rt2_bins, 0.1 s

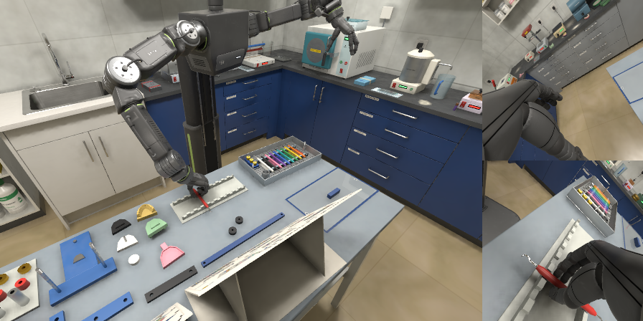R 323 -461 26, -3 -10 -99, 30 95 -10, 13, tips 13 26 105, 20 52 105, 5 53 105, -8 34 56, -18 33 50. L 539 179 439, 0 0 -100, -100 0 0, 81, tips 13 10 103, 18 -89 104, 3 -90 105, -11 -90 102, -24 -88 86. Base. Camera 828 -864 647, -48 64 -60, 80 60 0

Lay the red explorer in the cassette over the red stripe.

0 128 128 128 128 128 128 232 128 132 128 128 124 128 128 125 129 128 128 128 128 128 128 128 128 128 128 128 128 0 128 128 128 128 128 128 128 128 128 128 128 128 128 128 128 128 128 128
